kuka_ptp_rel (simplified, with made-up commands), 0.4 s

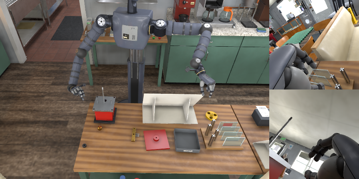R joints 21 37 -48 46 13 77 35, 538 -252 933, 64 73 -24, 16 18 97, 26, tips 15 26 124, 24 68 125, 7 67 125, -10 40 66, -21 40 59. L joints 65 99 -86 110 18 -49 105, 475 615 1109, 38 18 -91, -57 -73 -38, 21, tips 15 -22 124, 15 -72 125, 7 -43 75, -10 -40 67, -21 -39 60. Torso joints 841. Base. Camera 1554 405 2000, -74 -18 -65, -25 97 1

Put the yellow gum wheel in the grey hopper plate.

R: PTP_REL {A1 0.06, A2 -0.46, A3 0.26, A4 -0.88, A5 -0.42, A6 0.49, A7 0.13}
R: GRIP(26.9)
L: PTP_REL {A1 0.27, A2 2.62, A3 -5.18, A4 -10.60, A5 6.95, A6 10.03, A7 0.71}
L: GRIP(20.5)
SET_torso({t1 2.3})
